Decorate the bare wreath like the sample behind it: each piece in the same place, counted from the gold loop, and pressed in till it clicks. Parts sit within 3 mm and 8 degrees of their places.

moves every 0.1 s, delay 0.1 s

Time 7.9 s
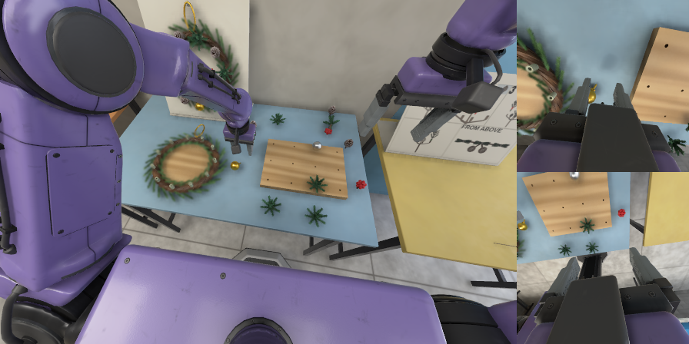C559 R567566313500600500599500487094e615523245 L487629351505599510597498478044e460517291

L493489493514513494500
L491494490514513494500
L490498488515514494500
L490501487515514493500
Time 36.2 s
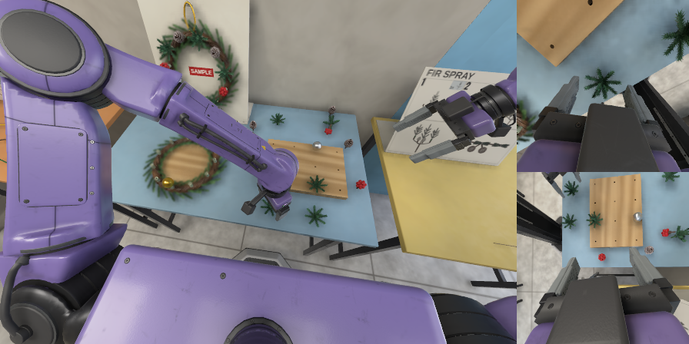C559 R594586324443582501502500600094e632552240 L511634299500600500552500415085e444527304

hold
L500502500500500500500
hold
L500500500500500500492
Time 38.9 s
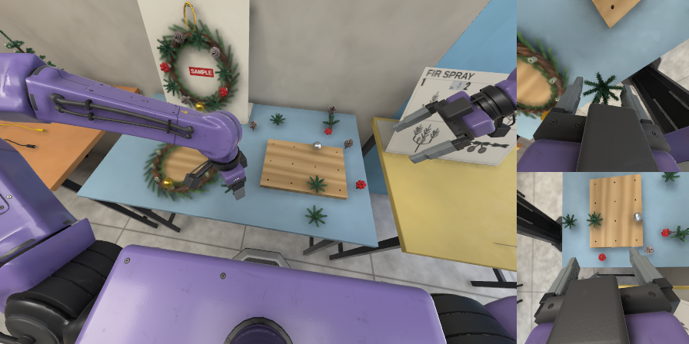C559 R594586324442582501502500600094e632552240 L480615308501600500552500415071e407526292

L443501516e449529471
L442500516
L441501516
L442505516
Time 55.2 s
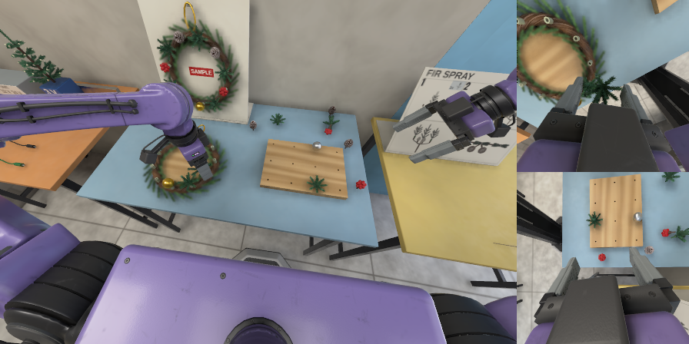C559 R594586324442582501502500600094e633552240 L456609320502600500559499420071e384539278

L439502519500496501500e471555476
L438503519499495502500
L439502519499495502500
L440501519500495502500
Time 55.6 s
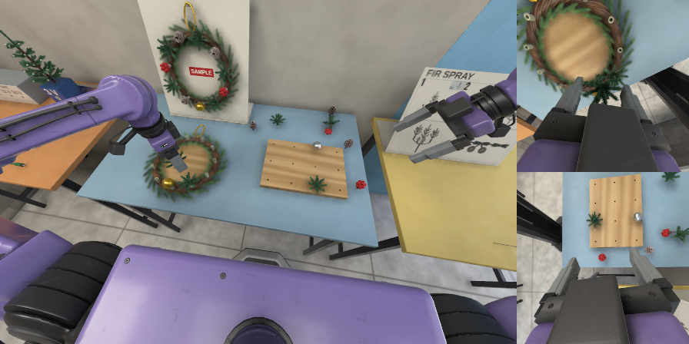C559 R595586324442582501502500600094e633552240 L436609327502600500563499422071e374556270

L440501519500496501500
L439503519500497501500
L444514518
L452526516
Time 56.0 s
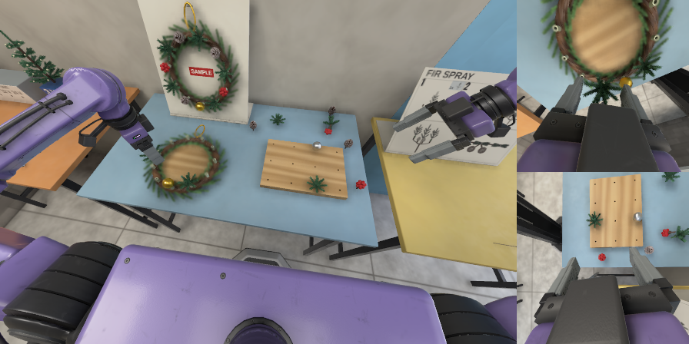C559 R594586324442582501502500600094e632552240 L416609333502600500567499425071e370568264

L468535510
L482536506e498509494
L493530502
L497522501
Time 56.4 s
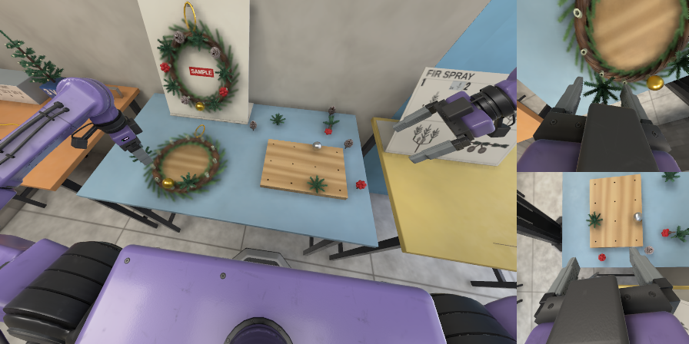C559 R595586324443582501502500600094e633552240 L404619337501600500567499426071e370574261

L499512500
hold
L500502500
hold
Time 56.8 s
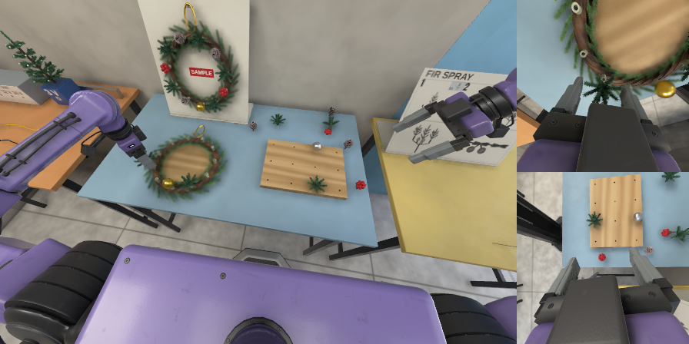C559 R594587324443582501502500600094e633552240 L403625337500600500567499426071e370575261

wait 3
L501501499
L502502499
L502503499
L502503500
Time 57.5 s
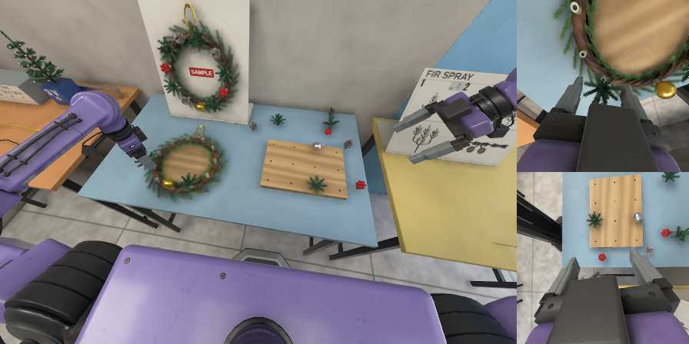C559 R594587324443582501502500600094e633552240 L404625337501600500567500426071e370575261

L501504500
L501505500
L500506500
L500506500
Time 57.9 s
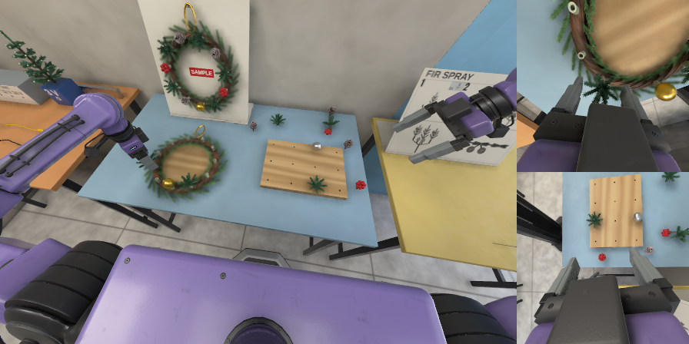C559 R594587324443582501502500600094e633552240 L404626337500600500567499426071e370575261

L500506499
L500505499
L500505499
L500504500
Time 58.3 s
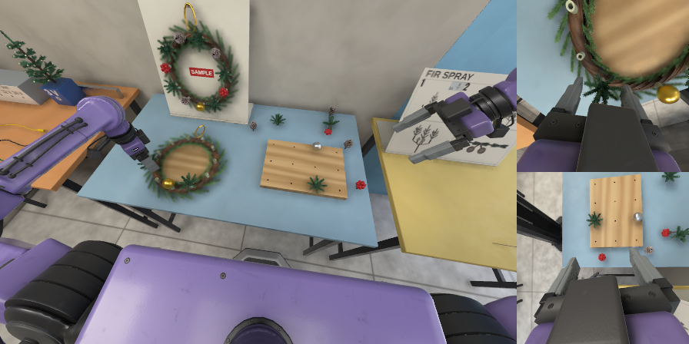C559 R594587324443582501502500600094e633552240 L404628337500600500567500426071e370575261

hold
hold
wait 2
L499502500
L500505500
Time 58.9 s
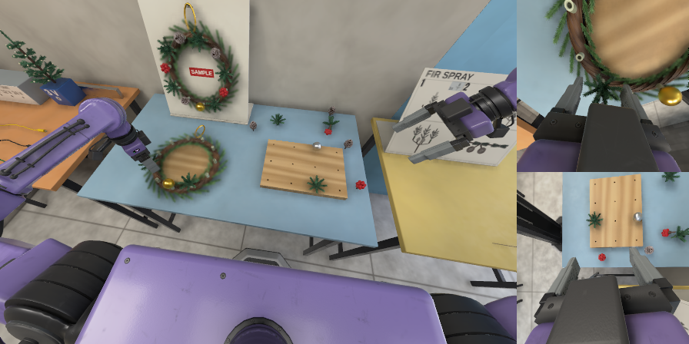C559 R594587324443582501502500600094e633552240 L404629337501600500567499426071e370575261

L500507499
L500508499
hold
hold
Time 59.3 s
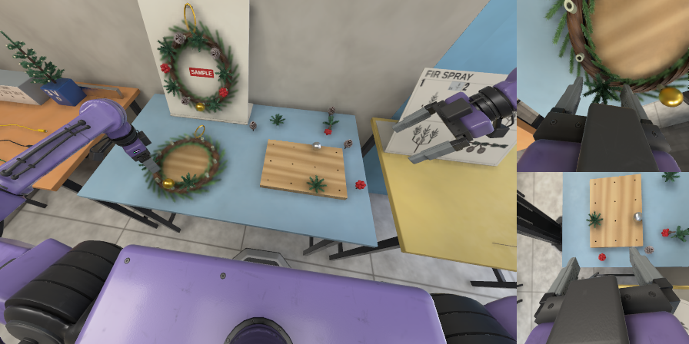C559 R594587324443582501502500600094e632553241 L404630338501600500567500426071e369576261

L499506499
hold
hold
hold
L500507499
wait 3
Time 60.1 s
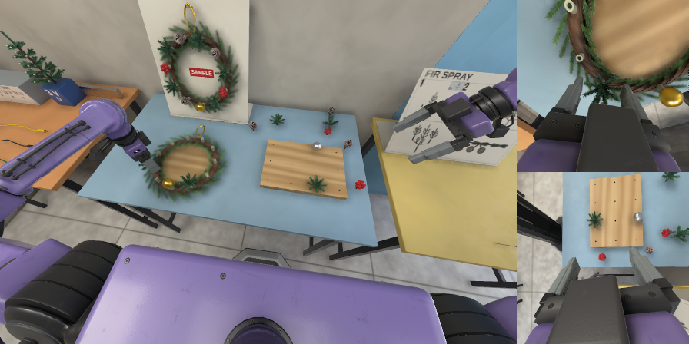C559 R594587324442582501502500600094e632553241 L404630338501600501567500426071e369576261

L499502500
L499503499
L499502499
L499500499
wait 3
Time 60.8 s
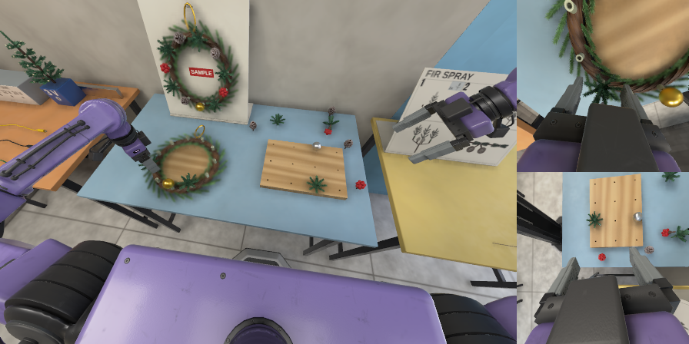C559 R594587324443582501502500600094e632552240 L404630337500600500567500426071e369576260

hold
hold
hold
hold
hold
L499499499
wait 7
L500500499500500500500
hold
hold
hold
L500500500500500500514
L500500500500500500513
hold
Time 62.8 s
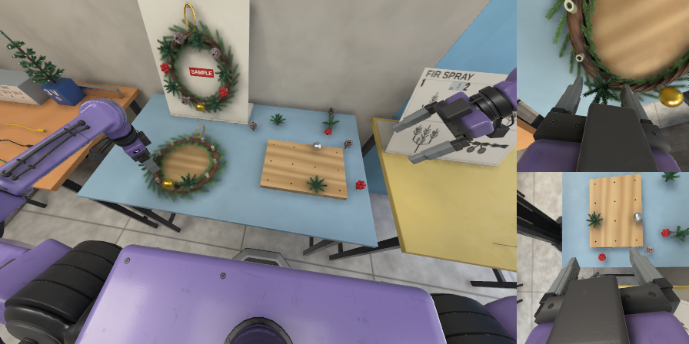C559 R594587324443582501502500600094e633552240 L404630337500600500567500426082e370576260

hold
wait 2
L500495499
L499490500
L499481500
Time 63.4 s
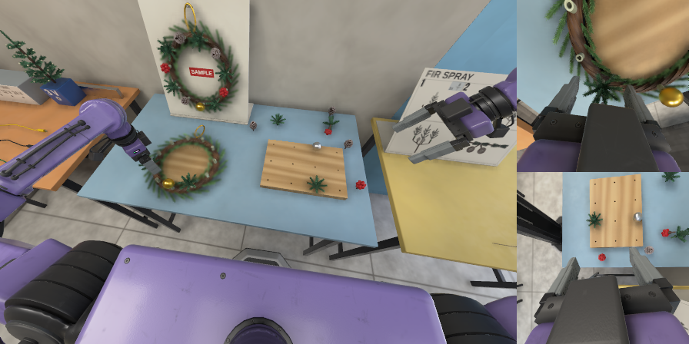C559 R594587324443582501502500600094e633552240 L404630337500600500567500426084e370576260

L499472501
L501460501499499500500
L505452502499497500500
L515451506499493500500
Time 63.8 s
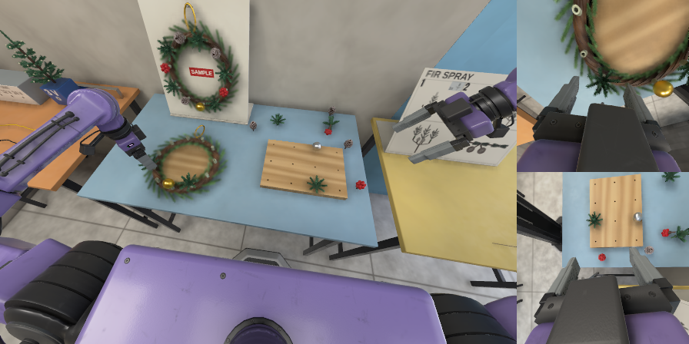C559 R594587324443582501502500600094e633552240 L404621337500600500568500426084e370575261

L526458510500489500500
L537471516500486500500
L546483519500485500492
L551492522500485500500
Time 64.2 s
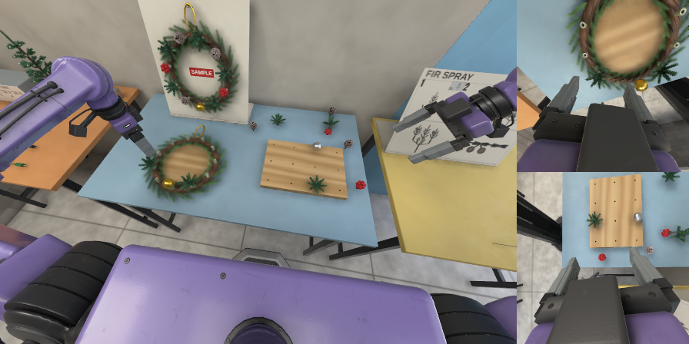C559 R594587324443582501502500600094e633552240 L411607340500600500575500434084e372563267

L553497523500486500500
L554500524500486499492
L554502524500485499500
L555502523501485499492e538474536
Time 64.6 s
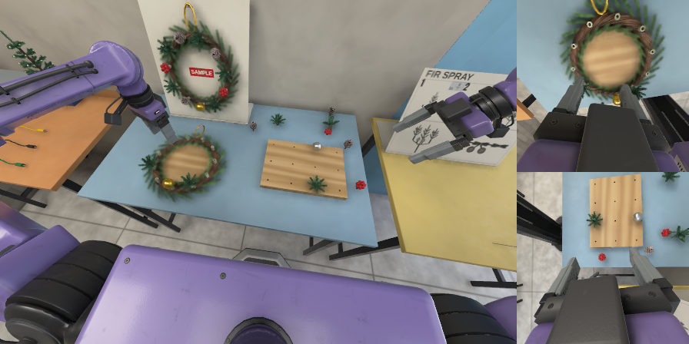C559 R594587324443582501502500600094e633552240 L428605348500600499585500448068e381546279

L555502523501485500500
L555501522501485499492
L554502521501486499500
L554502522501486499497e545489530
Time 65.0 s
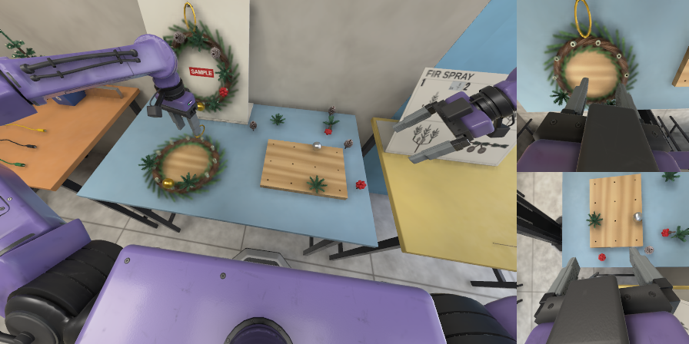C559 R594587324443582501502500600094e633552240 L446605355499600499593500463052e395537291

L554502523501485499500
L555502525500485499500
L555502524500485499500e552499526
L554502524500485500500
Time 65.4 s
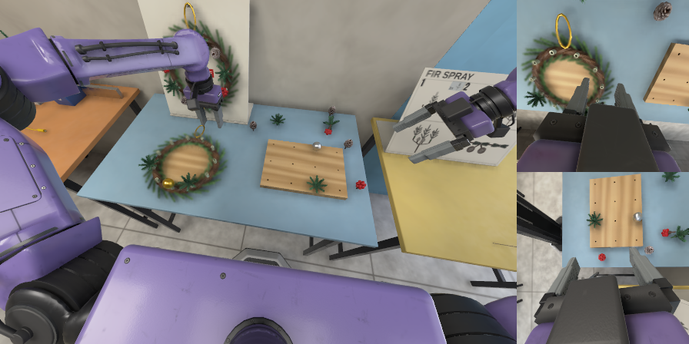C559 R594587324443582501502500600094e633552240 L464606363500600499598500480049e411534301

L553502524501486500500
L551504525501488500500
L549507525501490499500e550518518
L541512523
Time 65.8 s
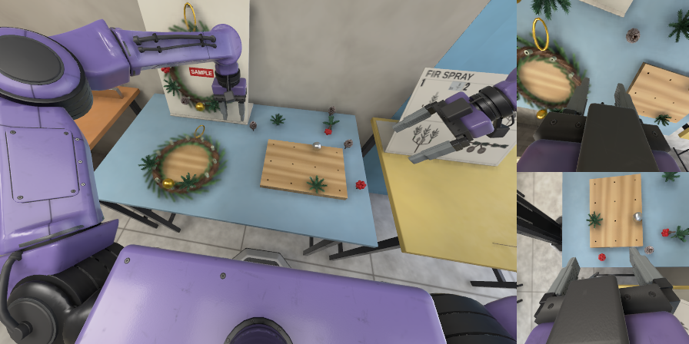C559 R594587324443582501502500600094e632552240 L482606371500600498600500496049e429535308

L531516521
L519516516501499500500
L510512512
L504507507
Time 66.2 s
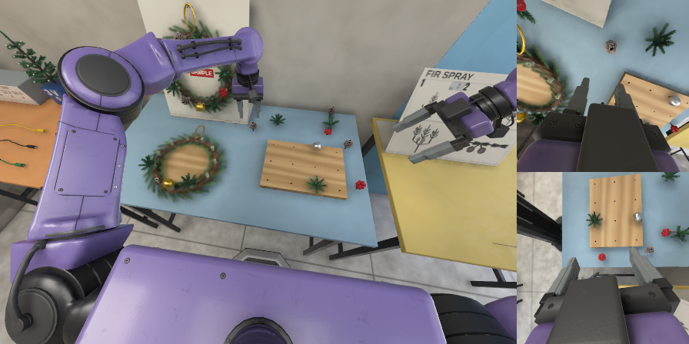C559 R594587324443582501502500600094e632552240 L494611378500600498600500501049e443542313

hold
hold
hold
hold
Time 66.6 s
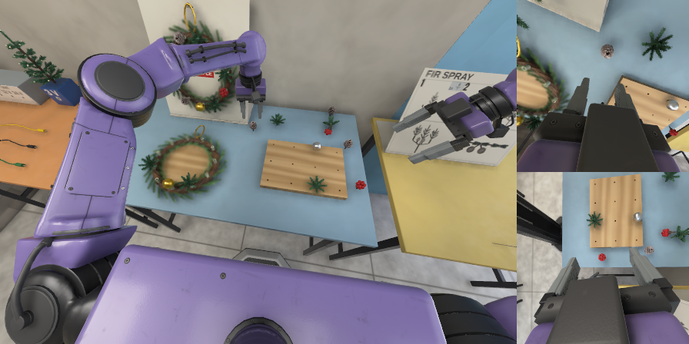C559 R594587324443582501502500600094e633553240 L495612380500600499600500501049e445544314

hold
L500511505
L500522510
L500539517
L500549521501500500500
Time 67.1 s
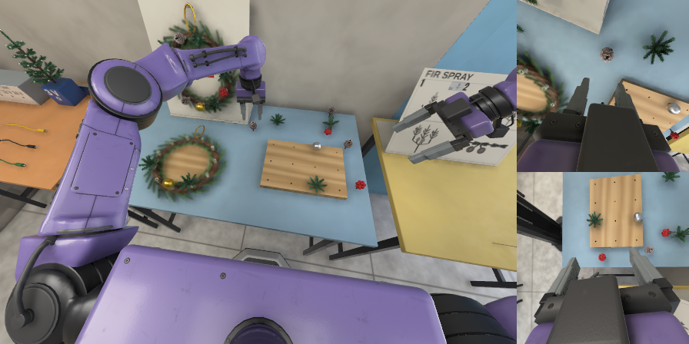C559 R594587324443582501502500600094e633552241 L495617382500600499600500501049e446546315

L501553523
L502550522
L502540518
L501528513
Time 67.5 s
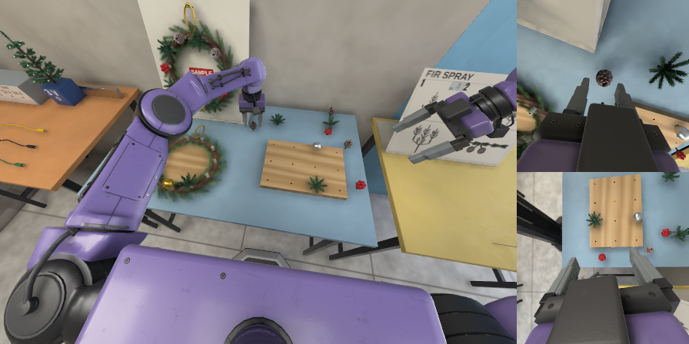C559 R594587324443582501502500600094e633552240 L495633389500600499600500501049e453560317

L500515507
hold
hold
hold
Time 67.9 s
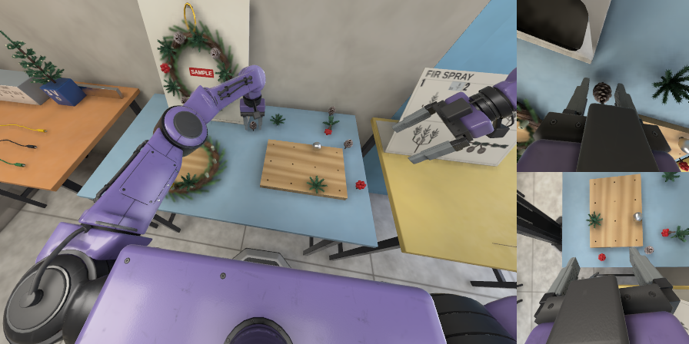C559 R594587324443582501502500600094e632552240 L495639391500600500600500501049e459569317

hold
L500500500500500500492
L500500500
L500500500500500500492
hold
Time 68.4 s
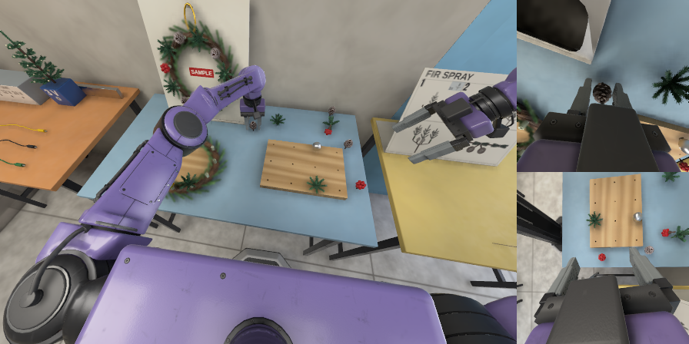C559 R594587324443582501502500600094e632553240 L495639391500600500600500501041e459569317

L500500500500500500492
hold
L500500500500500500492
hold
hold
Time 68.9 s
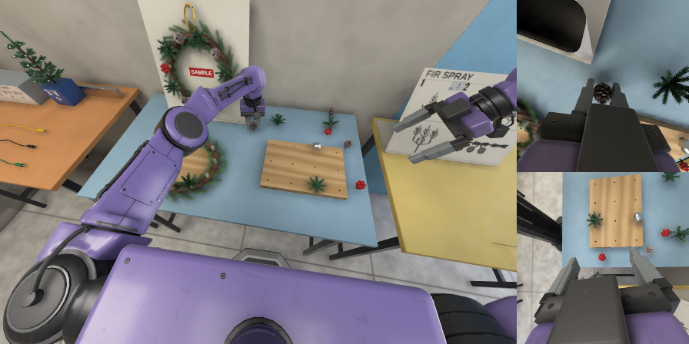C559 R594587324443582501502500600094e633552240 L495639391500600500600500501033e459570317

L500496498
L500492495
L500483490
L500476483e473465501
L499465476
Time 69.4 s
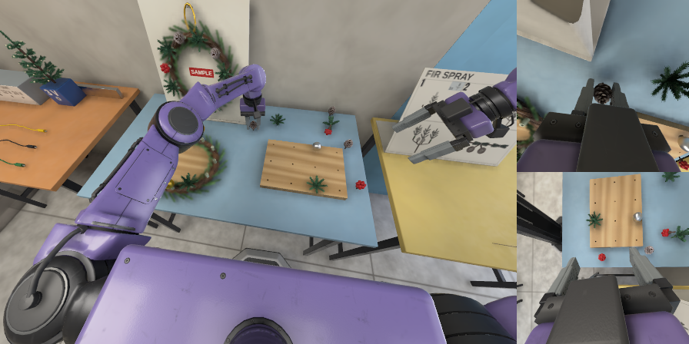C559 R594587324443582501502500600094e632552240 L495637390500600500600500501033e456565317

L499457470
L497451466
L493452464
L483460463499499500500
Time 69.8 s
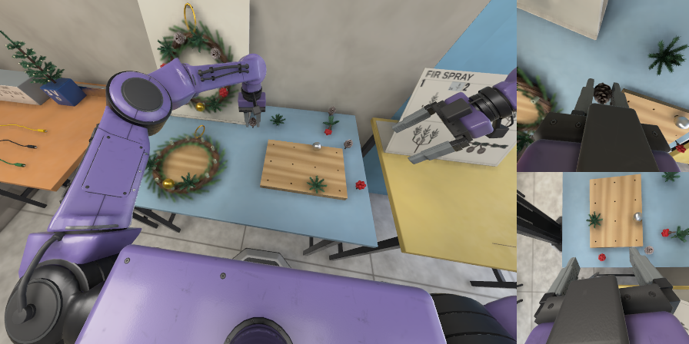C559 R594587324443582501502500600094e633553240 L495624381500600501600500501033e446550316

L470470463499498500500e455464481
L458483463499496500500
L451492464499494500500
L448498466498493500500
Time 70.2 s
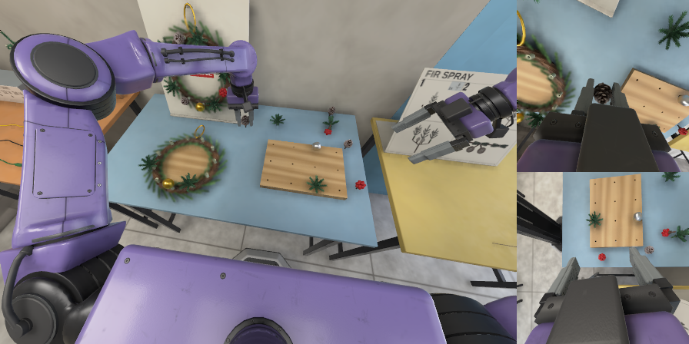C559 R594587324442582501502500600094e632553240 L487613369500600501600500503033e431536309

L448500468498493500500e450488474
L447501468499493500500
L447502468499492500500
L447501468499492501500e453498468
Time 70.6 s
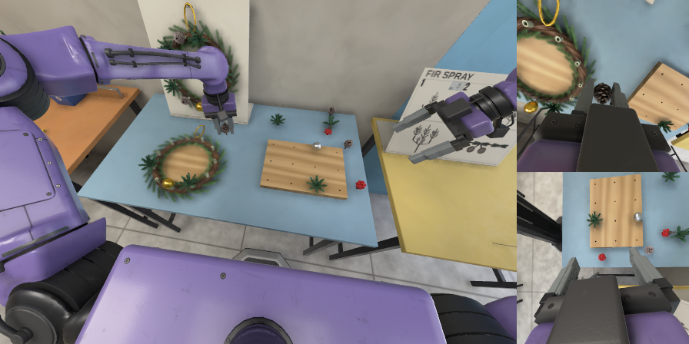C559 R594587324442582501502500600094e632552240 L470612358501600501599499511033e414530300

L448501469499492501500
L448501469499492501500
L447502469499492501500
L447501469499493501500e455514459
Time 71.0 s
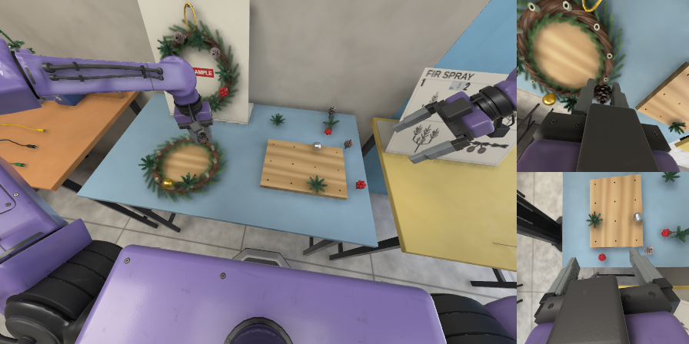C559 R594587324442582501502500600094e633552240 L453612348501600501598499520033e399530289

L447501468499493501500
L447500467499492500500e450542455
L448501467499492500500e448568455
L453501470498493501500
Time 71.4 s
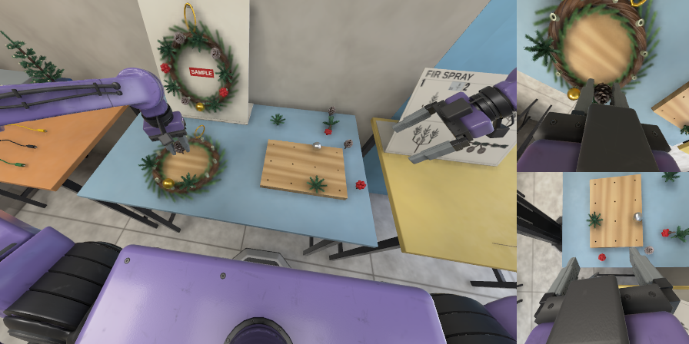C559 R594587324442582501502500600094e632552240 L435612337501600501596499528033e383537274

L457502474498494501500
L460508478499495502500e486613475
L460519479500495502500e498593470
L464530481e503562467
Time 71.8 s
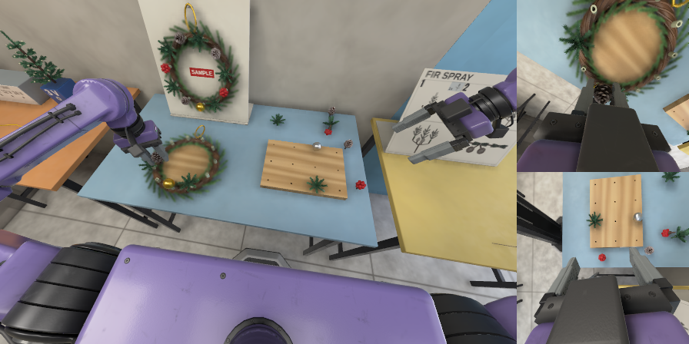C559 R595587324443582501502500600094e633553240 L421613328502600500594498535033e370573262

L475536486499497502500e503536472
L486534492
L494528497e501506489
L497518499
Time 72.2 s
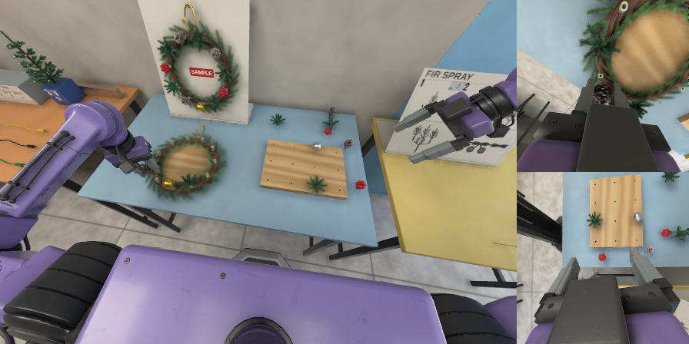C559 R595587324443582501502500600094e633552241 L412623323501600500592499538033e371590253

hold
hold
L499501500
hold
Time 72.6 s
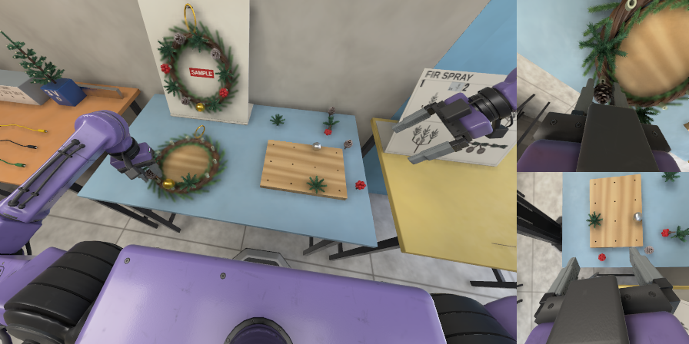C559 R594587324443582501502500600094e633553240 L412628323500600500592500538033e371591252

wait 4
L500500501
hold
L500500501
L500502501
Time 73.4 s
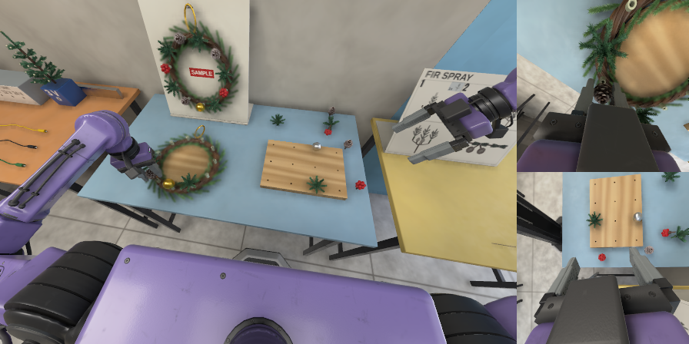C559 R594587324443582501502500600094e633553240 L411628323500600500592500538033e371591252

L500503501
L499504500
L499505500
L499505499
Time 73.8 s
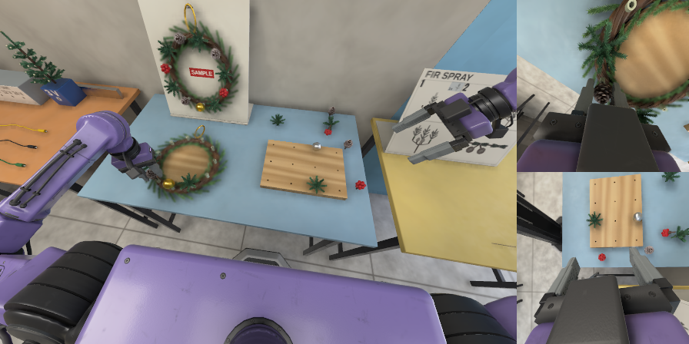C559 R594587324443582501502500600094e633553240 L411629323500600500592500538033e371591252

L499505499
L499505499
L499506500
hold
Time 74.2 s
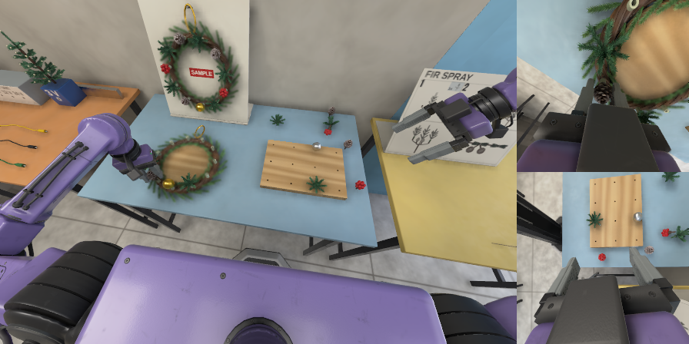C559 R594587324443582501502500600094e632553240 L411630323500600500592500538033e371592251

hold
L500501500
hold
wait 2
L500501499
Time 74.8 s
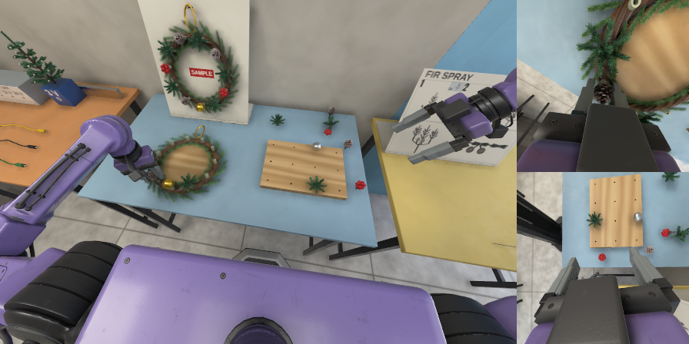C559 R594587324443582501502500600094e633553240 L411631323500600500592500538033e371593251

L500503499
L500505500
L500507500
L500507500
L499507500
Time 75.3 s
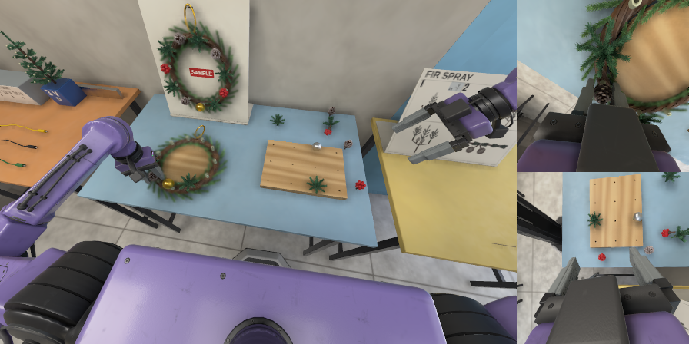C559 R594587324443582501502500600094e633553240 L411632323500600500592500538033e372593251

hold
L499506499
hold
hold
hold
